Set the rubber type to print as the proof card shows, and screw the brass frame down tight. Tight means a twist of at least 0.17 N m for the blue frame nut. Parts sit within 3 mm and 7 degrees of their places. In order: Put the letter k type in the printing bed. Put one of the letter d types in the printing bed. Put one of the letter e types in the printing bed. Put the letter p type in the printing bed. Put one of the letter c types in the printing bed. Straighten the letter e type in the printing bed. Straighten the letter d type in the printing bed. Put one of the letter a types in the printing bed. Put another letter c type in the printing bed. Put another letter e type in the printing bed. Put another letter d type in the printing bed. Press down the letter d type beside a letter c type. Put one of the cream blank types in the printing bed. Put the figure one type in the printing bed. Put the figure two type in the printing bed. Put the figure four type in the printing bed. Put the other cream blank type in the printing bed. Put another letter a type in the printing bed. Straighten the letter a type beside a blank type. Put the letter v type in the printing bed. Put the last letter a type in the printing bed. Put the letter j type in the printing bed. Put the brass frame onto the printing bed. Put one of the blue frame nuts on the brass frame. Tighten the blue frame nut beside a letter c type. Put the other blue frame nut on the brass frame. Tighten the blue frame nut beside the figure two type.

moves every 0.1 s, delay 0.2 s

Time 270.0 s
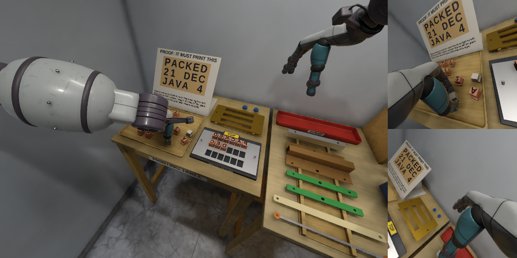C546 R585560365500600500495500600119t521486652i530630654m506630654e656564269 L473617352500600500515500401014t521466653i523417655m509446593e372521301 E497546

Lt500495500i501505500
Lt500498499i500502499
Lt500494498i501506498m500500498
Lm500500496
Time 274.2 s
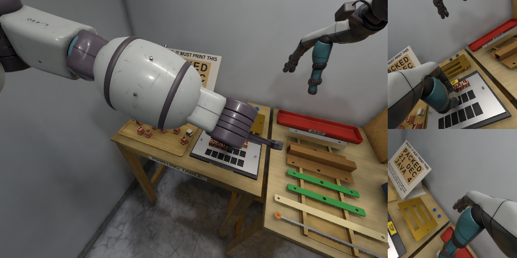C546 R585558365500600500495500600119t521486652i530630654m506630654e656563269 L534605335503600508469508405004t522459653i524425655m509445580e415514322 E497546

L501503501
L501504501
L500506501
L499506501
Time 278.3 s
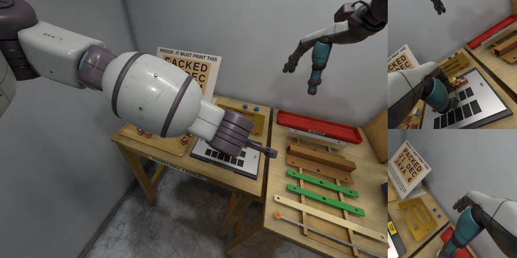C546 R585559365500600500495500600119t521486652i530630654m506630654e657564269 L534611336503599510468511406004t522459653i524425654m509445580e417519324 E497546

hold
hold
hold
hold
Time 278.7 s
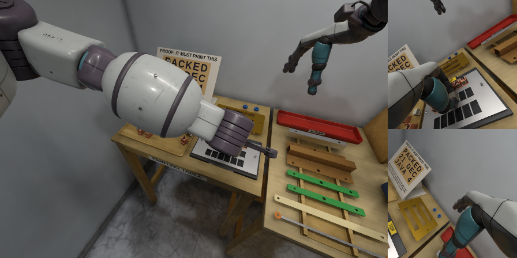C546 R585559365500600500495500600119t521486652i530630654m506630654e657564269 L534611336503599510468511406004t522459653i524425654m509445580e417519324 E497546

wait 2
L501500500
hold
L500499500
L500500499
hold
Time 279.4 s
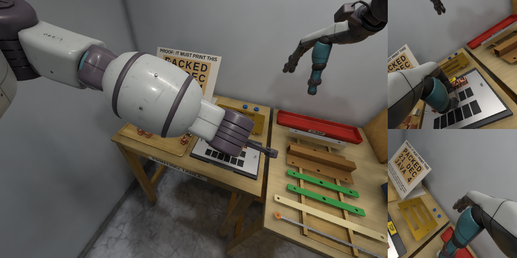C546 R585559365500600500495500600119t521486652i530630654m506630654e656564269 L534611336503599510468510406004t522459653i524425654m509445580e417519324 E497546

L500501499
L500502500
L500502499
L500502499
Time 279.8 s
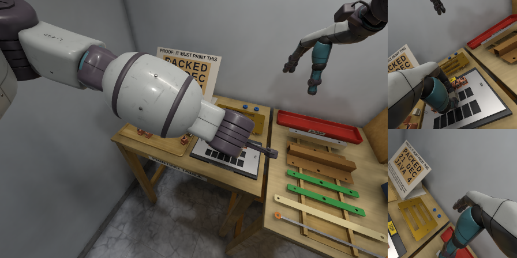C546 R585559365500600500495500600119t521486652i530630654m506630654e656564269 L534611335503599510468511406004t522459653i524425654m509445580e417519324 E497546

L501500501
hold
L500501500
hold
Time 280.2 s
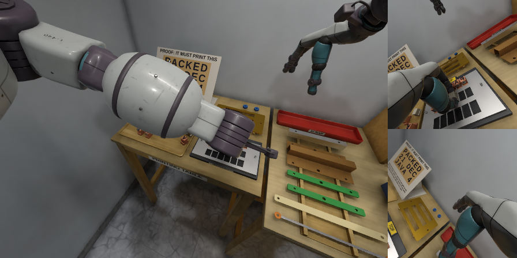C546 R585559365500600500495500600119t521486652i530630654m506630654e657564269 L534611336503599510468511406004t522459653i524425654m509445580e417519324 E497546

hold
hold
L501501500
hold
hold
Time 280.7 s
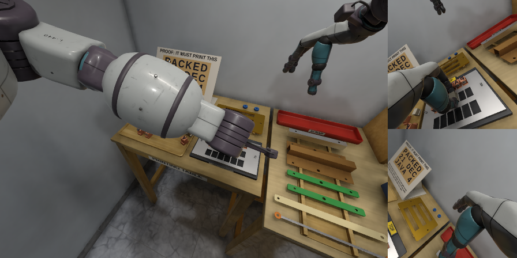C546 R585559365500600500495500600119t521486652i530630654m506630654e656564269 L534611335503599510468511406004t522459653i524425654m509445580e417519324 E497546

hold
L500500500
L501500499
L500499499
